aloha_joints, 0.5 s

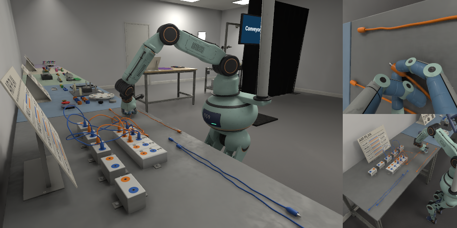R joints 18 53 85 -47 57 -42, 436 -319 14, -35 -56 -75, 39 64 -66, 18, tips 0 29 102, 9 -4 140, -12 0 143. Torso joints 286. Base. Camera 904 837 390, -53 -80 -30, -83 55 1
[0.311, 0.933, 1.479, -0.817, 0.995, -0.739, 0.13, 0.000, 0.029, 0.102, 0.009, -0.004, 0.140, -0.012, 0.000, 0.143, 0.286, 0.000, 0.000, 0.000]

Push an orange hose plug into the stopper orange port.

[0.394, 0.690, 1.496, -0.467, 0.962, -1.055, 0.02, 0.000, 0.029, 0.102, -0.007, -0.001, 0.133, 0.008, -0.005, 0.131, 0.286, 0.000, 0.000, 0.000]
